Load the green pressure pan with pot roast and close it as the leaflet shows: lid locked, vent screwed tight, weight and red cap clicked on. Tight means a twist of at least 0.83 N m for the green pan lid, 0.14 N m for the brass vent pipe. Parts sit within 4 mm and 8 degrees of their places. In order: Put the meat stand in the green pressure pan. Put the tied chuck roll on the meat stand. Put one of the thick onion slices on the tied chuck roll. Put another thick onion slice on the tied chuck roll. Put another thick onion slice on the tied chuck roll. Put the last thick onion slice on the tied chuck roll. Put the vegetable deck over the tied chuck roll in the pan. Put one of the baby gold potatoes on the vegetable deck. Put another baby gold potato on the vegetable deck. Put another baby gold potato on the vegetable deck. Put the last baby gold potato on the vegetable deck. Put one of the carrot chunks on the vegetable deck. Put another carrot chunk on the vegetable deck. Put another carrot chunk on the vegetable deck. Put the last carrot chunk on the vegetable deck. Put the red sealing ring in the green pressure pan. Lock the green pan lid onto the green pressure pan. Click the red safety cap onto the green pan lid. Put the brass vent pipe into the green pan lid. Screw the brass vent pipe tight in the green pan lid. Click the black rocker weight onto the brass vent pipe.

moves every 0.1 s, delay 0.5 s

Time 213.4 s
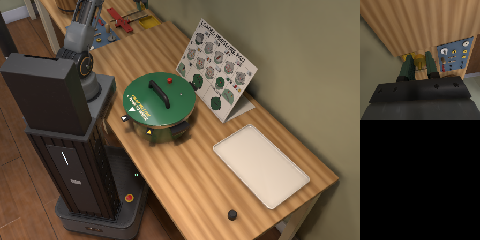C551 R454752642500600501411501454026e420680571

R522501441500490500500
R522502441500490500500
R522503441499491500500
R522503440499491500500
R522502440499490500500
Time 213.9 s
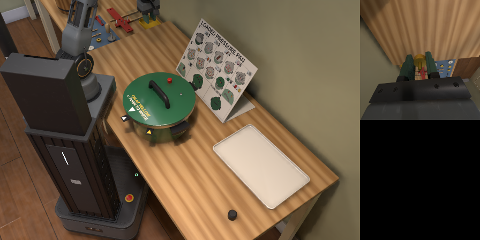C551 R465750611500600500420500440026e419666551

R522503440499490499500
R523504441499491499500
R523503441499491500500
R522503441499491500500
R522503441500491500500
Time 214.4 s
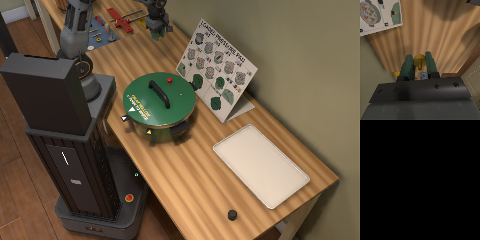C551 R477751579499600501432500427026e418660536

R523503440500490500500
R523504440499490499500
R522504441499491499500
R520504444499491500500
R519504449499492500500
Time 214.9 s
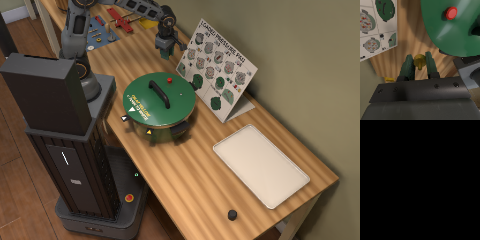C551 R489753548500600500446500416026e419659527

R514510463499494500500
R508515478
R504514490
R502509497500499499500
hold
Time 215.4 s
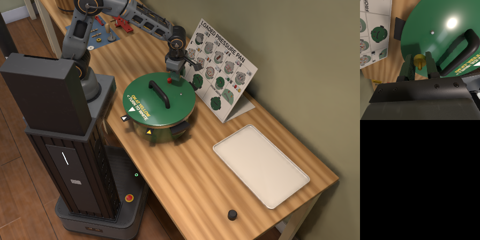C551 R500754517500600501461500408026e427661519

R500502500
hold
hold
hold
R500503499
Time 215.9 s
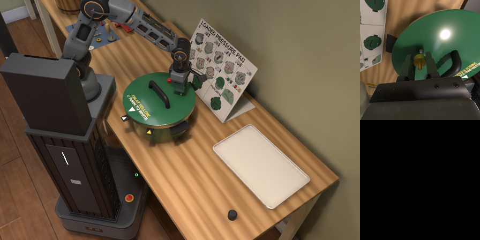C551 R504760509500600500465500406026e433664515

R500507498
R500509498
R500508499
R500508499
R500508499
R500507500
